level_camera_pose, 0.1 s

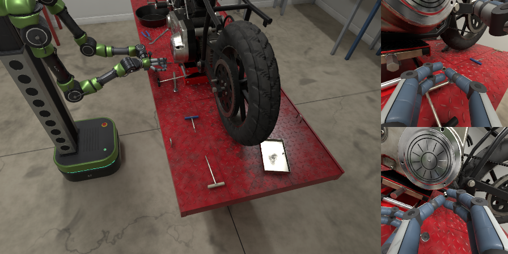R -145 941 1362, 97 1 24, 21 -54 -81, 0, tips 0 -7 144, 12 12 147, -12 4 144. L -155 1047 1423, 91 15 -39, -40 2 -92, 0, tips 0 9 145, 12 -12 146, -12 -5 144. Base. Camera 1906, 2 76 65, 100 -2 0
R464735590597501524521446419000t500500500i500500500m500500500 L461762606591515461460502408000t500500500i500500500m500500500 B500500500

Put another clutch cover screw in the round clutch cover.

R464734591597500525521446418000t500503499i500495498 L468759606592507462462499408000t500499499i500503499
